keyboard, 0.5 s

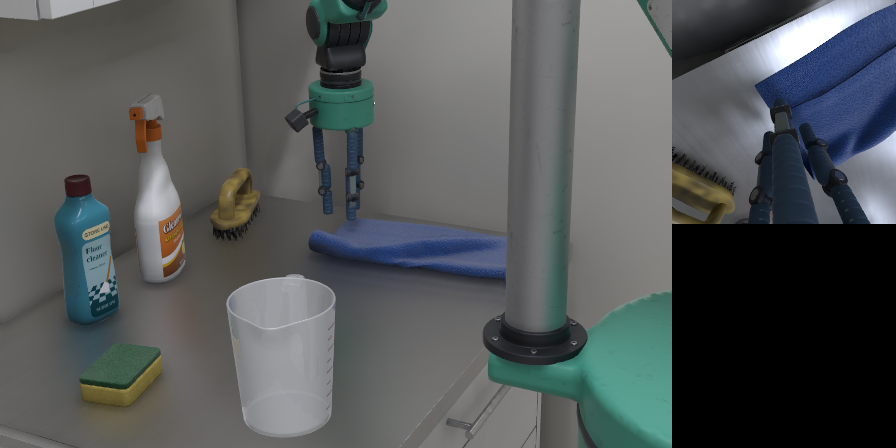R -7 623 1670, 0 100 0, 99 0 -15, 38. Camera 668, -1 36 93, 100 3 0

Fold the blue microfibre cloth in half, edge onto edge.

> d1 f22
